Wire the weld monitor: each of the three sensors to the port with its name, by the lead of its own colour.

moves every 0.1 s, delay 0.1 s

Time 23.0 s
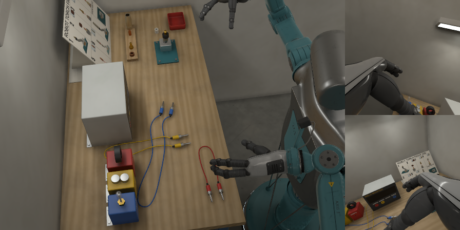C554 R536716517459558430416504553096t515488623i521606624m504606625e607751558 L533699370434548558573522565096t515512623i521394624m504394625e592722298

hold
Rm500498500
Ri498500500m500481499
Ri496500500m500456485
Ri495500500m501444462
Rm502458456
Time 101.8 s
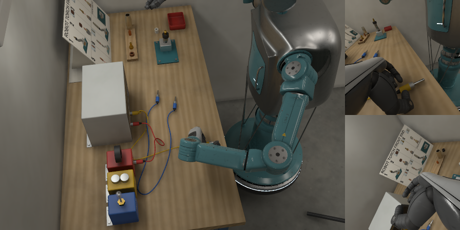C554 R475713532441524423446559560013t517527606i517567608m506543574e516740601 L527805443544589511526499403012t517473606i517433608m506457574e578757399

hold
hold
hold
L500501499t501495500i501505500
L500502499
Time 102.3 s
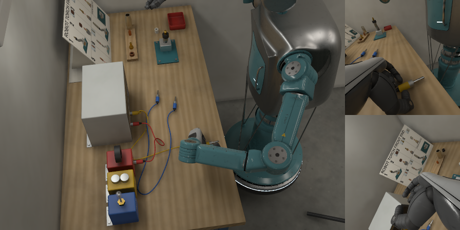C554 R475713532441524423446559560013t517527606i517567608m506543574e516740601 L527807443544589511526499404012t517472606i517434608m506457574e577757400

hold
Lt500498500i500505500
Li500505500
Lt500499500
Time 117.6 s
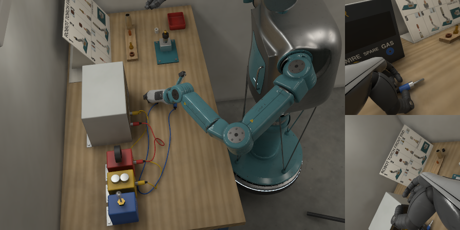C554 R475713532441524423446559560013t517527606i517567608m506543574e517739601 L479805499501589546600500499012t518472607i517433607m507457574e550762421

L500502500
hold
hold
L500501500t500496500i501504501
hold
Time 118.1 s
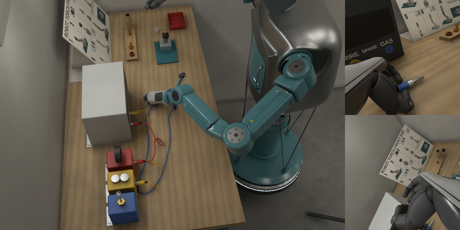C554 R475713532441524423446559560013t517527606i517567608m506543574e517739601 L479807500501589546600500499012t518472607i517433607m507457574e550762421

L500501500t500496500i501505500
Li500505500
Lt500498500i500505500
Li500505500
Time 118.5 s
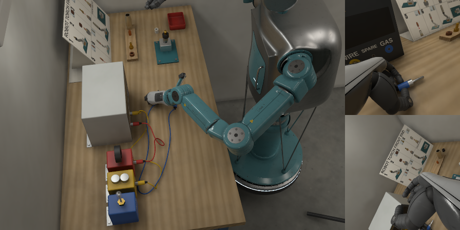C554 R475713532441524423446559560013t517527606i517567608m506543574e517739601 L479807500501589546600500499005t518468607i518439608m507457574e550763421

Lt500498500i500501500
Lt500498498i501504498
L500498500t501490494i502510493m500500498
L500495500t502484490i504517489m500500497
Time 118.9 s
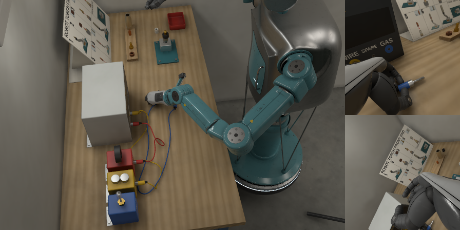C554 R475713532441524423446559560013t517527606i517567608m506543574e517739601 L479807500501589546600500499003t518467606i518441608m507457574e550763421

L500491500t502483490m500500497
L500488500t502482490i504518489m500500497e497491497
L500487500t501485492i503515491m500500497
L500488500t500490495i502512494m500500497
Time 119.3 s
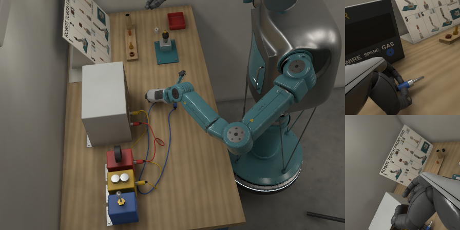C554 R475713532441524423446559560013t517527606i517567608m506543574e516739601 L479803499501589546600500499001t518466606i518442608m507457570e550761421

L500491500t500492496i502509495m500500497
L500494500m500500497
Lm500500497
hold
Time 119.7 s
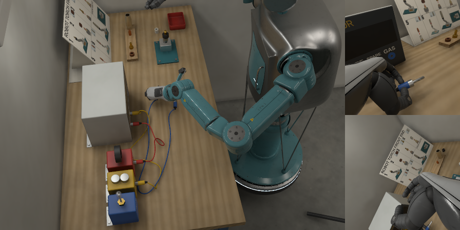C554 R475713532441524423446559560013t517527606i517567608m506543574e516739601 L479800499501589546600500499002t518466606i519442608m507457566e549759420

Lm500499498
hold
Lt501491495i501510494m500499498
L499499500500498499500t501490495i501511494
L499499500502493498500m500499499
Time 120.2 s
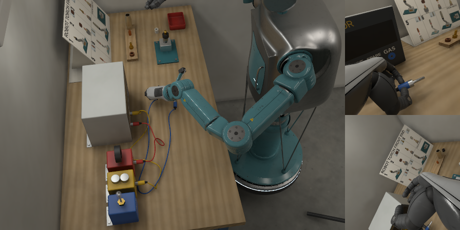C554 R475713532441524423446559560013t517527606i517567608m506543574e516740601 L479800499501589546600500499002t518466606i519442608m507456564e549759420

L499498501504487496500
L499498501505482495500
L499498502505480494500
L498497502506478494500
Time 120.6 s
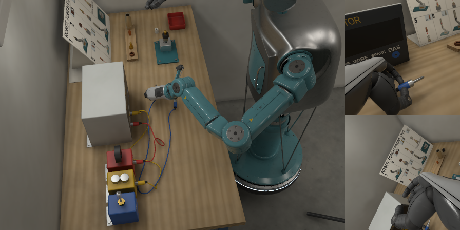C554 R475713532441524423446559560013t517527606i517567608m506543574e516740601 L478799500497587550599494516002t518466606i518442608m507455563e549760422

L498497502506477493500
L498497502506477493500t501488493i503513492e493503512
L498497502506478493500t501486492i503514491
L498497502506478494500t501485491i503515490
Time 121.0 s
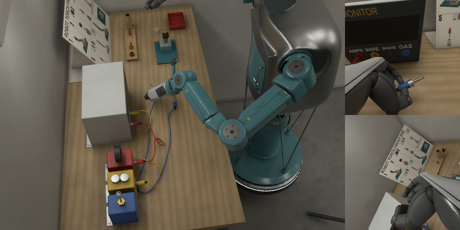C554 R475713532441524423446559560013t517527606i517567608m506543574e516739601 L477798501489583555587482545002t518466606i518442608m507455563e546763426

L499497502506478493500
L499497502506478493500t502484491i503516489
L498497503506477493500
L498497503506477493500t502482490i503518488e491500517
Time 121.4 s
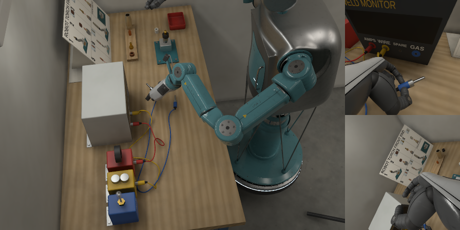C554 R475713532441524423446559560013t517527606i517567608m506543574e516739601 L476796502478579557566469568002t518466606i519442608m507455563e543764432

L498497503506478493500t502482489i504518487
L499497503506478494500t502483490i504517488
L499497503506478494500
L498496503506477493500
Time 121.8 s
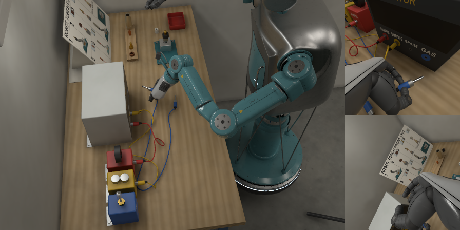C554 R475713532441524423446559560013t517527606i517567608m506543574e516739601 L475795503467577555537457582002t518466606i518442608m507455563e540765440

L497497503506477493500t501486493i503514491
L497497503506478493500t502484491i504516489e493497519
L493500502506480494500t502483490i504517488
L485503501505482495500t502482489i504518487
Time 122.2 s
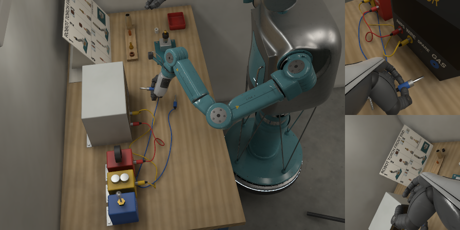C554 R475713532441524423446559560013t517527606i517567608m506543574e516739601 L473793504457576550504447585002t518466606i518442608m507455563e537765448

L481506500503487496500t502484491i504517489
L481508498t502482489i504518487
L486507498
hold
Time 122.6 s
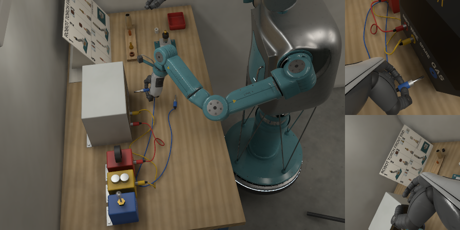C554 R475713532441524423447559560013t517527606i517567608m506543574e517739601 L466795504453576545485443581002t518466606i518442608m507455563e535763455

Lt502483490i504517488
L500499500t501487493i503513491m500500499
Lt500492496i502510494
Li502509495
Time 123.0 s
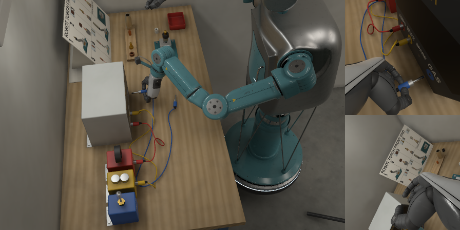C554 R475713532441524423446559560013t517527606i517567608m506543574e517739601 L464796503453576545486443581002t518466606i518442608m507455562e535763456

L500500500
Lm500500501
hold
hold
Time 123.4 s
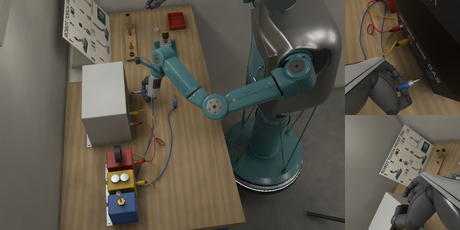C554 R475713532441524423446559560013t517527606i517567608m506543574e517739601 L464796503453576545486443581002t518466606i519442608m507455562e535763456

hold
L497500500500501500500
L494500499500502501500
L493500499501502501500
L493500498
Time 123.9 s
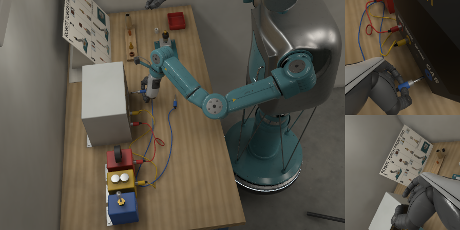C554 R475713532441524423446559560013t517527606i517567608m506543574e517739601 L463796503453576546487443581003t518466606i519442608m507455563e534763456

L493500499500501500500
L493500499
L492500499
L492500498
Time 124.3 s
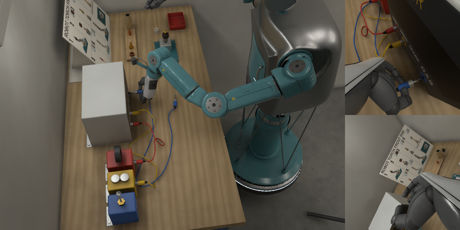C554 R475713532441524423446559560013t517527606i517567608m506543574e517739601 L460796503454575547489443581002t518466606i519442608m507455563e534762457

L493500499
L494499500
L495499500t502490495i502511493
Lt502488494i502513492
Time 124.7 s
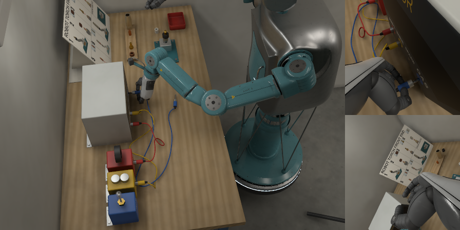C554 R475713532441524423446559560013t517527606i517567608m506543574e517739601 L458796502454575547488443581002t517466606i519442608m507455563e533760459

Lt502487493i503515490
Lt502485492i502516489
L499499500500500501500t502483490i501518486
Lt502483491i503517488
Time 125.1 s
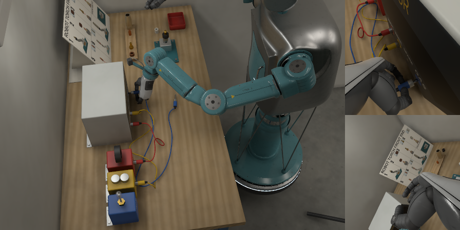C554 R475713532441524423446559560013t517527606i517567608m506543574e517739601 L457796502454575547488443581002t518466606i519442608m507455563e533760459

Lt502487493i503513491m500500499
Lt501492496i502510494
Li502509494
L501500499i502510494
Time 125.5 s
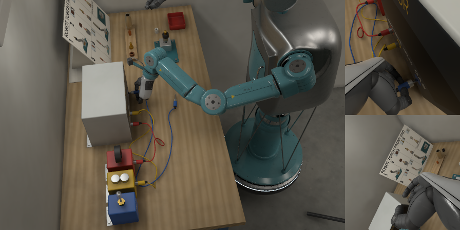C554 R475713532441524423446559560013t517527606i517567608m506543574e517739601 L457796502453575547489442581002t518466606i518443608m507455562e533760459

Lm500500501
hold
Lt501490495i502511493
Lt502488494i503513492
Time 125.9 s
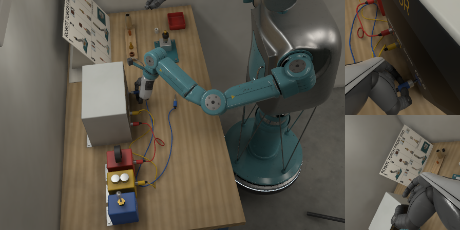C554 R475713532441524423446559560013t517527606i517567608m506543574e517739601 L457796502453575547489443581002t518466606i518443608m507455563e533760459

Lt502486493i503514491
L499500499t503483491i504517488
L496500498t502482490i504518487
L494499497
L493499496
L492499496t504482490
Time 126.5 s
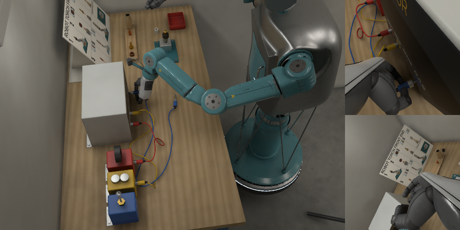C554 R475713532441524423446559560013t517527606i517567608m506543574e517739601 L456796502454575547489443581002t517466606i519443608m507455563e533760459

L491499495
L490499495
L489499494
L488499494t504482489
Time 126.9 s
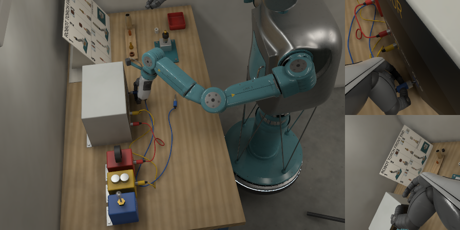C554 R476713532441524423446559560013t517527606i517567608m506543574e517739601 L455796502454575547489443581002t515466606i518442608m507455563e533759460

L488499494
L490499494
hold
hold
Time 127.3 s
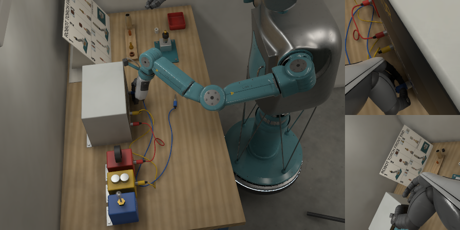C554 R476713532441524423446559560013t517527606i517567608m506543574e517739601 L453796501454575547489443581002t515466606i519442608m507455563e532758462

hold
L497499497
L500500499
L501500500
L502500501
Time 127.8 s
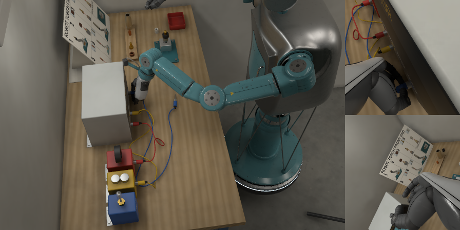C554 R475713532441524423446559560013t517527606i517567608m506543574e516739601 L452796501453575547489443581002t515466606i519442608m507455563e532758461

hold
L502499500
hold
hold
L501500500t503486493i503514491
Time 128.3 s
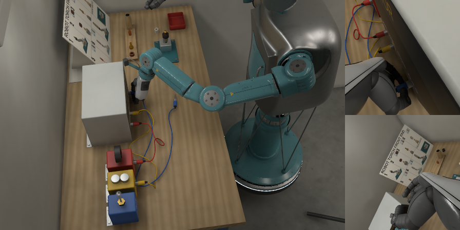C554 R475713532441524423446559560013t517527606i517567608m506543574e516739601 L453796502453575547489443581002t516466606i519442608m507455563e532758461

L500500500t501495497i501505497
Lt500501500i501500500
Lt500502500i500499500
Lt500503501i500498500
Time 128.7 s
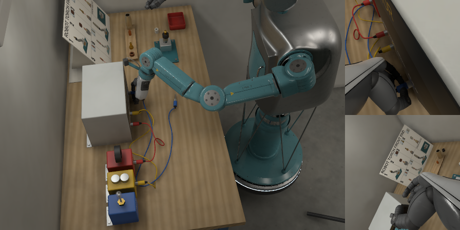C554 R475713532441524423446559560013t517527606i517567608m506543574e517739601 L453796502453575547489443581003t516467606i519442609m507455563e532758462

L501498500t500503501i500497500
L506491501t500505500i499493499m500501502e499497493
L514483502500501500500t500505499i499493499m500501505
L524474500499503503500t501503499m500500506
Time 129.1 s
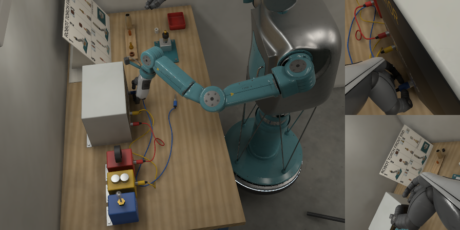C554 R475713532441524423446559560013t517527606i517567608m506543574e516740601 L455794502453575547489443581010t516471607i518437608m507455564e532758460

L531471497497507506500m500500506
L532478492493514512500m500500506
L529489487491521517500
L526497484491526518500m500501504e524510448
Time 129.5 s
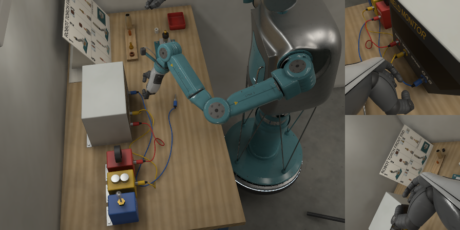C554 R475713532441524423446559560013t517527606i517567608m506543574e516739601 L467783500450572549509448585014t517473606i518433608m507456571e535760449

L524500483492528516500e528506448
L523502484493529514500e531503450
L522503484493530512500e535501452
L521504484494530511500e537497455
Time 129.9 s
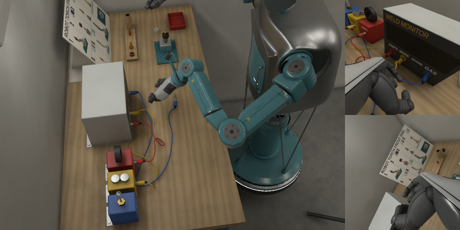C554 R475713532441524423446559560013t517527606i517567608m506543574e516740601 L477783493456567560553465577013t517473606i518433608m507457574e546763427

L520505484494531510500
L519507485494531509500
L518507485494531509500
L519509485495532510500
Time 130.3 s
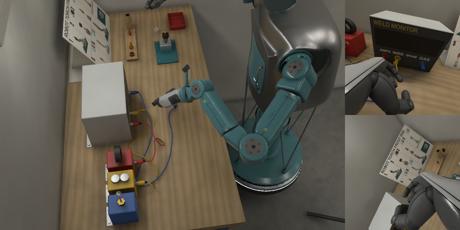C554 R475713532441524423446559560013t517527606i517567608m506543574e516740601 L486786487476568569586481548013t517473606i518433608m507457574e561761410

L519512486496532510500
L517516488498529509500
L514518491499525508500
L508521497499516506500e505495496
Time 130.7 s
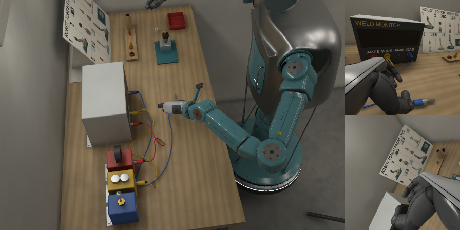C554 R475713532441524423446559560013t517527606i517567608m506543574e516740601 L495792482497570571600496507013t517473606i518433608m507457574e574756401

L503521503499507503500
L501514504
hold
hold
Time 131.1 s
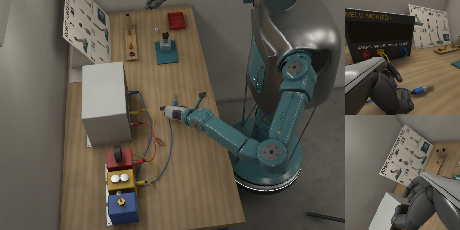C554 R475713532441524423446559560013t517527606i517567608m506543574e516740601 L497798482502571571600500497013t517473606i518433608m507457574e575756400

hold
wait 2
L500502506496500500500
L501504513491500500500
L501505519486500500500
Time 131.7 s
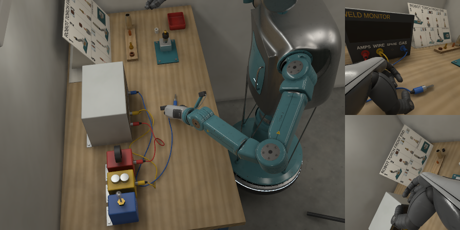C554 R475713532441524423446559560013t517527606i517567608m506543574e516739601 L497799484502573568600500497013t517473606i518433608m507457574e574756401

L500505521484500501500
L500505519485500501500
L500505515488500500500
L500507510492500500500
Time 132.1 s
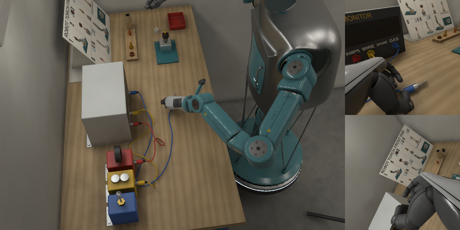C554 R475713532441524423446559560013t517527606i517567608m506543574e516739601 L497802491501586551600500497013t517473606i518433608m507457574e566760406

L500509507495500500500
L501510503
L501510501
hold
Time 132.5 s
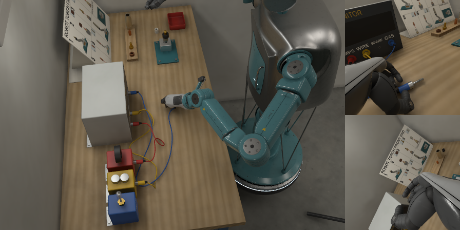C554 R475713532441524423446559560013t517527606i517567608m506543574e516739601 L497806493501589546600500497013t517473606i518433608m507457574e562762410

L500502500
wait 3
L499501500t500495500i500505500
L499502500
Li500505500
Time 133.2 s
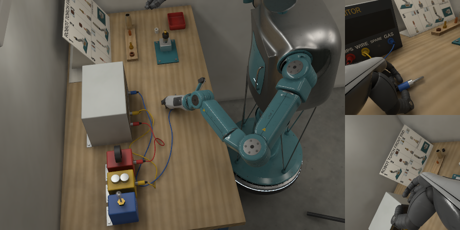C554 R475713532441524423446559560013t517527606i517567608m506543574e516740601 L497807493501589546600500497010t517471606i518435608m507457574e563763410

Li500505500
Lt500499500i500505500
Lt500499500i500505500
Li500500499
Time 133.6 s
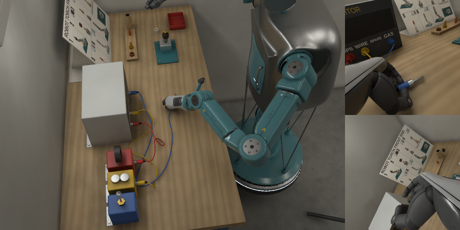C554 R475713532441524423446559560013t517527606i517567608m506543574e516740601 L497807493501589546600500497004t517468606i518441608m507457574e563763410

Lt501495497i501506496m500500498
L500498500t502487493i503512492m500500497
L500495500t503482490i504517489m500500497
L500491500t502483491m500500497
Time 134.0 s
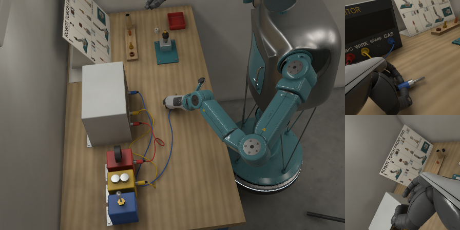C554 R475713532441524423446559560013t517527606i517567608m506543574e516740601 L497807493501589546600500497002t518467605i521442607m507457572e562763410

L500488500t502482490i501518489m500500497
L500487500m500500497
L500488500t502484491i504517490m500500497
L500491500t501487493i502513492m500500497
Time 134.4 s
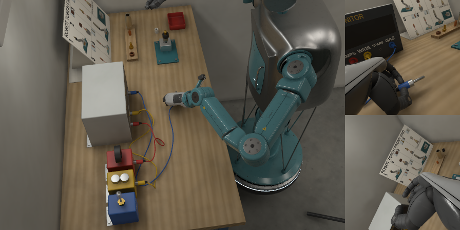C554 R475713532441524423446559560013t517527606i517567608m506543574e516740601 L497802494501589546600500497002t518466606i519442608m507457569e562761409

L500494500t501492496i502509495m500500497
Li501509495m500500497
Lm500500497
Lm500499498
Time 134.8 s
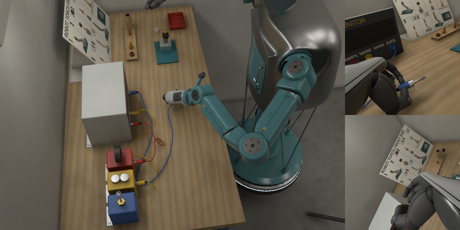C554 R475713532441524423446559560013t517527606i517567608m506543574e516740601 L497800494501589546600500497002t518466606i519442608m507456565e562760409

hold
hold
L499490493501499500500t501491495m500499499
L498480485502497500500i502510495
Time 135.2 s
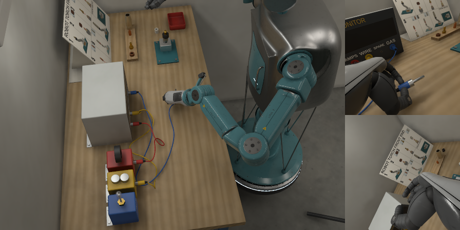C554 R475713532441524423446559560013t517527606i517567608m506543574e516740601 L497800493502589546600500497002t518466606i518443608m507456563e562760409

L498477473506491499500i502510494e517483483
L498479463510485497500t501490494
L499482456512482497500i502511494
L499484454512480497500
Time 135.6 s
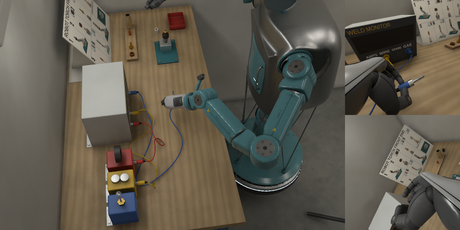C554 R475713532441524423446559560013t517527606i517567608m506543574e516739601 L496790481495584554599497513002t518466606i518442608m507455563e568754403

L499485454512479497500
L498486454511479497500
L498488452510479497500
L499490451509478497500
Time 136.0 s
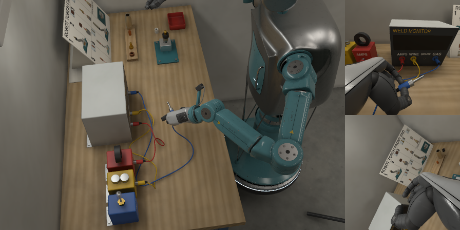C554 R475713532441524423446559560013t517527606i517567608m506543574e516740601 L495783462480574564591489541002t518466606i518442608m507455563e582749396

L499492451508477497500
L498494451506477496500
L498496449505477495500
L498498448505477495500
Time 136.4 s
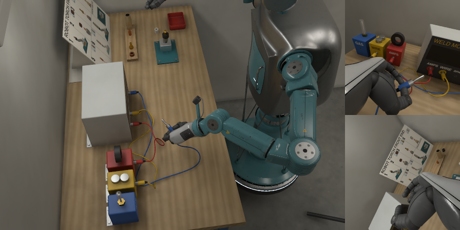C554 R475713532441524423446559560013t517527606i517567608m506543574e516740601 L493780441463569563572478566002t518466606i518442608m507455563e593743393

L498501448504477493500
L497504448503477492500
L496506448503478491500t501489494i502512493
L497509448503479489500t501487493i503514492
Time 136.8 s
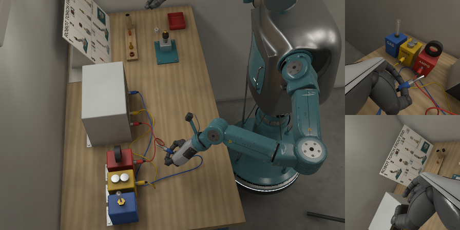C554 R475713532441524423446559560013t517527606i517567608m506543574e516739601 L492781418450569552543468584002t518466606i518442608m507455563e596741392

L496511448503481487500t501485491i503515490e486502502
L495513449503482486500t502484491i504516490
L495516449504483486500t502482489i504518488
L494518451504484486500i504518487
